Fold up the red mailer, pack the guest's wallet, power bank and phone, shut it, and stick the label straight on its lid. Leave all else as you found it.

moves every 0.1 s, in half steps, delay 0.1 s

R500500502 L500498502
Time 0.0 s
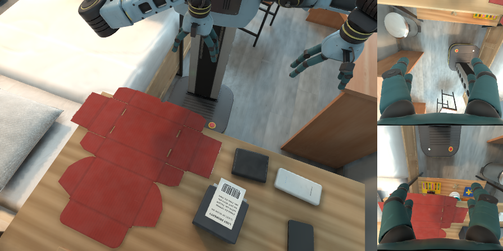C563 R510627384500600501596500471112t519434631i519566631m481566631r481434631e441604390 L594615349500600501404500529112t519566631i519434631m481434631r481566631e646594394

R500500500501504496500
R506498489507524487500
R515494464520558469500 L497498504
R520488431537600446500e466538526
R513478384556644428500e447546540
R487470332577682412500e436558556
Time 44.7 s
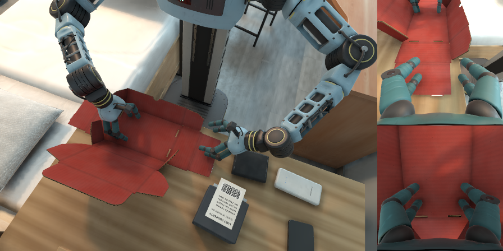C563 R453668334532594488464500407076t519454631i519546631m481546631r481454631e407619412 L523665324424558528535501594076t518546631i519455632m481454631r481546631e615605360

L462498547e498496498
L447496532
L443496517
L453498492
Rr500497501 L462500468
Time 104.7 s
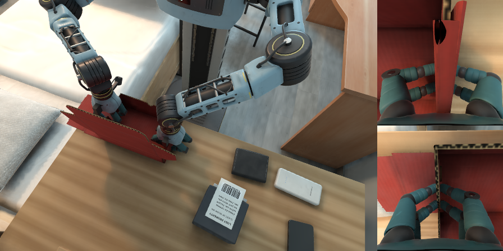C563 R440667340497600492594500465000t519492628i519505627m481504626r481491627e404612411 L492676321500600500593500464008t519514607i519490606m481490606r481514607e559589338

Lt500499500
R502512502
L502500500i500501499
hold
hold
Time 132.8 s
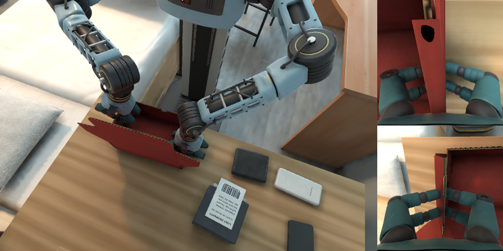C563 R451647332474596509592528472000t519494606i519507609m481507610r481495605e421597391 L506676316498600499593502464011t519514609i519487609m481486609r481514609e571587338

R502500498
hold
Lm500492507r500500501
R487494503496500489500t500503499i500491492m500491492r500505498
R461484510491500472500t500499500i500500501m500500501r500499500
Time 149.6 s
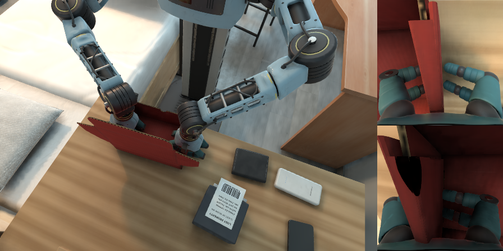C563 R451676333486599504594515471002t519490606i519509604m481509604r481490606e419607394 L506675316498600499593501464013t519513609i519484612m481485611r481514609e571588338

Li500495503
L498502498i500496502
Li500497502
Li500498501
Li500499500
Li500500499
R498522502501500496500t500507496i500490495m500490495r500512492 Lt500511500i500489498m500490499r500510500
R498510498500500492500t500506497i500492497m500492497r500510494 Li500487498
R500500498497500487500t500505498i500493498m500493498r500509495 L498502500500500498500i500487498
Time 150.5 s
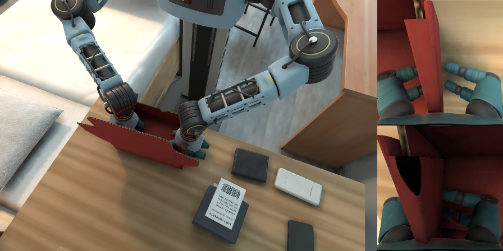C563 R451676333487599504595514471003t519490606i519509604m481509605r481490607e419607394 L506675316498600499593502464023t519518609i519479611m481482609r481518609e571588338

R500496498494500478500i500494498m500494498r500508495 L499500504499498496500i500492498
R500496498495500476500t500504498i500495498r500508496 L501482506m500498500
R500502500496500481500m500495497r500507495 L501452506i500494499
R500508502497500487500t500504498i500496497m500496497r500506496 L501418504500498500500i500494499
R500516502498500491500t500503498i500497498m500497498r500505497 L500390502504496501500i500498500
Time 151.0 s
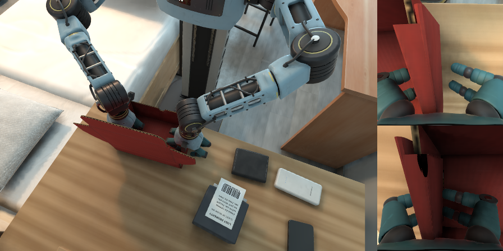C563 R451675332497600502595503471004t519489608i519510607m481510607r481489608e415608397 L506671316500600499594500465033t519524609i519475609m481476609r481524609e572586338

R499520504 L504390499513482507500i500500501e523460507
R499524504t500502499i500498499m500498499r500504498 L511416496528460512500i500500501e531482506
R499524504 L518448491541440519500e538502506
R499524504 L523472488549428522500i500501500
R499524504r500505498 L527484485550422524500
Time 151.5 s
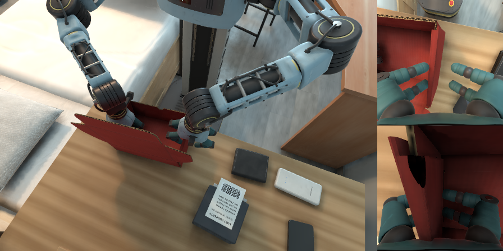C563 R451675332500600501596500471005t519489608i519510606m481510606r481489608e415608398 L507653316491599512599510487033t519524609i519475610m481471613r481524609e578580340

Rt500503498i500497499m500497499r500505497 L532488482550420526500m500508494
L535496480552418527500m500511491
L532506484552418527500m500509492
Ri500497500 L527518489552420525500m500502498e563538521
Ri500496500m500497500r500506497 L524524491552420525500m500499501e564538527
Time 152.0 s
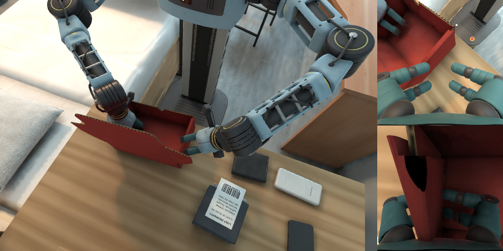C563 R452675332499600501595501470004t519489607i519510605m481510605r481489608e415608398 L512652314461586533586521546032t519524609i519476609m481478607r481524609e589587342

Rm500496499r500506496 L526532491552420525500m500498502e562536529
Rt500504498i500496499 L526534491550422524500
L526534491546426524500
Rr500507496 L522530494541434521500
L517522495531450517500e544534533
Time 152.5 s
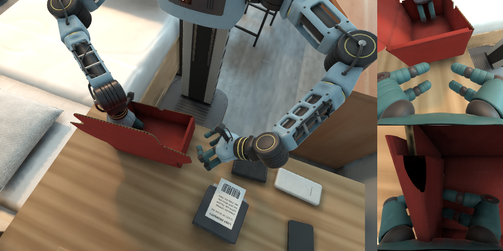C563 R452675332499600501596501470004t519489607i519510605m481510605r481489607e415609398 L516657312431565530546509588032t519524609i519476609m481476609r481524609e602594348

L509514498518470510500
L504506499
hold
L498500500
hold
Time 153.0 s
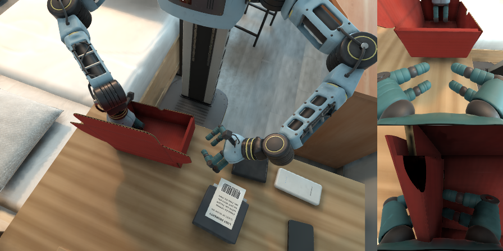C563 R452676332499600501596501470004t519489607i519510605m481510605r481489607e415609398 L518659312422558523530501596032t519524609i519476609m481476609r481524609e607599352

hold
hold
L496500501
L492500500
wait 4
Lt500505505i500495505m500495505r500505505
Lt500522514i500476514m500475515r500524514
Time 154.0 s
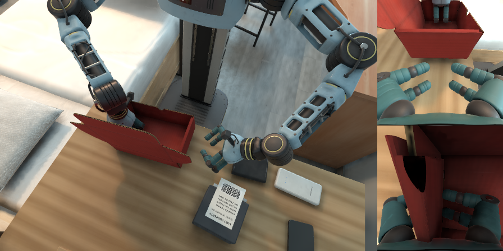C563 R452676332499600501596501470004t519489607i519510605m481510605r481489607e415609398 L517659312422558523530501595032t519524609i519476609m481476609r481524609e607599351

Lt500542515i500449513m500449513r500551513
Lt500556503i500438501m500438501r500562501
Lt500549491i500450491m500450491r500551491
Lr500529488
Li500489492m500488492r500512492
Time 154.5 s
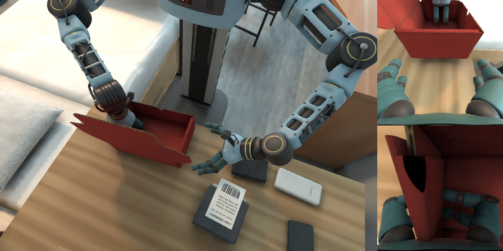C563 R452676332499600501596501470004t519489607i519510605m481510605r481489607e415609398 L517659312422558523530501595112t519581621i519417621m481418621r481583621e607599351

Lt500504496m500495496
R498500500500500500500 Lt500501499i500498498
hold
R498502500 Lt500502498
hold
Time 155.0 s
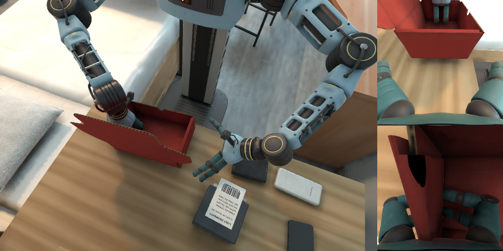C563 R451675332499600501595501470004t519489608i519510606m481510606r481489608e415608398 L517659312422558524530501595112t519593614i519408615m481406613r481595613e607599351

hold
R500500502500500500500
hold
hold
R500500502
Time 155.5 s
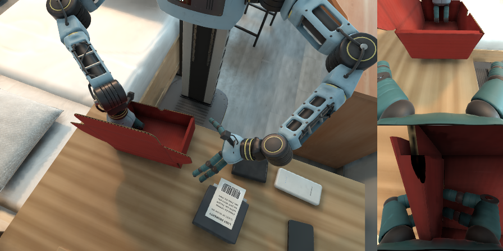C563 R451675332498600501595502470005t519489608i519510606m481510606r481489608e415608398 L517659311422558524530501595112t519592615i519408615m481406613r481595613e607599352

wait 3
R500500502500500500500
R500502502t500503498i500496498m500496498r500505497 L498500502
R499512504502500502500t500501499i500499499m500499499r500501499 L495504505
R499522506503500507500t500500499i500501500m500500499r500500499 L491510506
R497524505504500511500t500501500i500500501m500500501r500501500 L484516507
R497522505505500513500t500501500i500500501m500500501r500501500 L482520507502500500500
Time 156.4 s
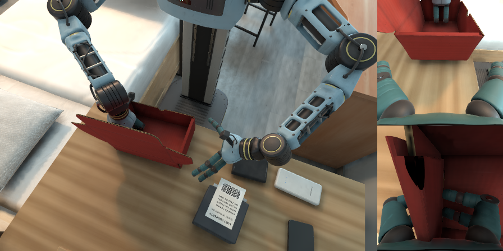C563 R452676332496600502595504470005t519489608i519510605m481510605r481488608e415608397 L516660312422558523530501595112t519592615i519408615m481406613r481595613e607599351

R495520505505500515500t500499501i500503504m500503504r500500501 L480522506e485520493
R495520505505500513500t500501500i500501503m500501503r500503499 L481522504e487524495
Rt500502499m500500502r500504498 L481518504
L483514505
Rr500503498 L487510503
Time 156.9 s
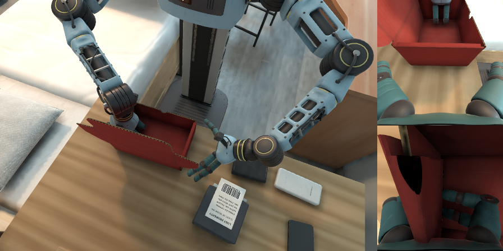C563 R452676332487599505595513470005t519488609i519509604m481509605r481488609e419608394 L513664313422558524530500595112t519592615i519408615m481406613r481595613e604602350

Rm500501503
hold
L498500502
Rt500501499
hold
L491500502
Rt500502499 L483500503
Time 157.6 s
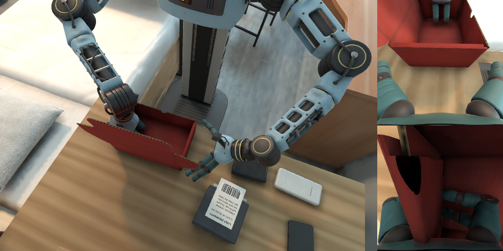C563 R452676332487599505595514471005t519488608i519509604m481509604r481488609e419608394 L512665313422558524530500596112t519592615i519408615m481406613r481595613e603603350

Ri500501503 L476500505500502500500
Rr500504498 L472500507
L472500507
L472502507
L476502505
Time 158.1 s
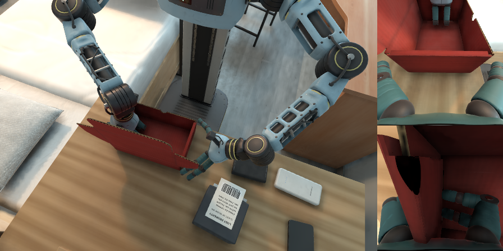C563 R452676332487599505595514471005t519488608i519509604m481509604r481488609e419608394 L507665314422558525530500595112t519592615i519408615m481406613r481595613e601604349

hold
hold
hold
Lt500501499i500501500m500501501r500498501
Lt500494504i500506504m500506504r500494504
hold
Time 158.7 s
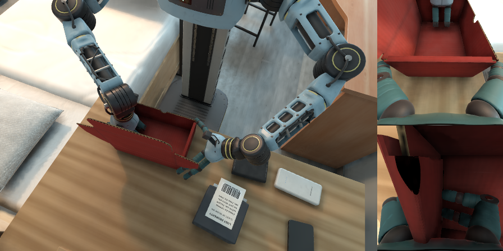C563 R452676332487599505595514470005t519488608i519509604m481509604r481488609e419608394 L505665315422558525530500595112t519592615i519409616m481406613r481594614e600604348

Lt500494504i500499500m500506504r500495504
Lt500499500i500502501m500500501r500499500
Lt500497502i500509506m500504503r500495504
Lt500497502i500512508m500506504r500494504
hold
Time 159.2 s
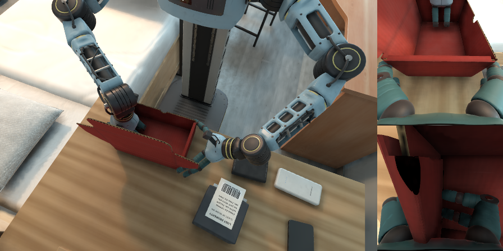C563 R452676332487599505595514470005t519488608i519509604m481509604r481488609e419608394 L505665315422558525531500595112t519587618i519412617m481413619r481587619e600604348

hold
Li500509506
Lr500499501
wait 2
R495510503i500501502m500501502r500502499
R498502502500502500500t500501500i500500501m500500501r500501500
R500494502500502498500t500499500i500501500m500501500r500499500
R500486502499502496500 Li500509506
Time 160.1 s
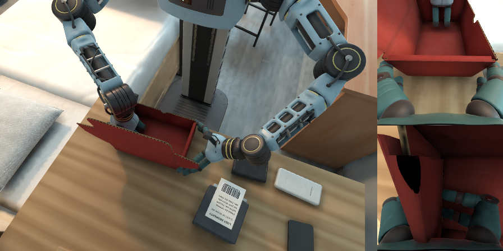C563 R451676332487599505594514470005t519488609i519509604m481509604r481488609e419608394 L505665314422558525530500595112t519587618i519412618m481418622r481582622e600604348

R502484502496502489500
R502484502495500485500t500501499r500501499
R502490502494500480500i500499500r500502499
R502496502494500480500t500502499m500499500
Ri500499500
